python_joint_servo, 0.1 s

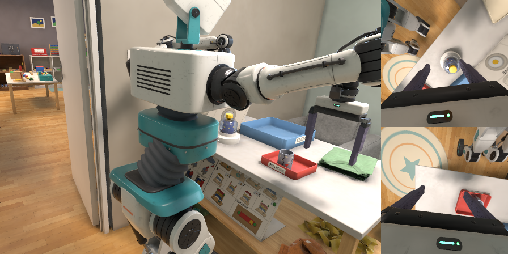R joints 24 111 -22 125 -72 83 -146, 300 -420 163, 0 0 -100, 14 99 0, 128. L joints 107 33 -88 106 -73 97 -153, 408 110 219, 1 0 -100, 74 67 1, 95. Torso joints 329. Base. Camera -518 -610 460, 68 66 -32, 71 -70 5
right.servo_j([0.426, 1.931, -0.379, 2.186, -1.257, 1.442, -2.545])
right.gripper.move(0.128)
left.servo_j([1.875, 0.569, -1.535, 1.849, -1.275, 1.688, -2.674])
left.gripper.move(0.095)
torso.move(0.329)
base.move(0.000, 0.000, 0.000)

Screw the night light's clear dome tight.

left.servo_j([1.879, 0.571, -1.531, 1.852, -1.265, 1.695, -2.670])
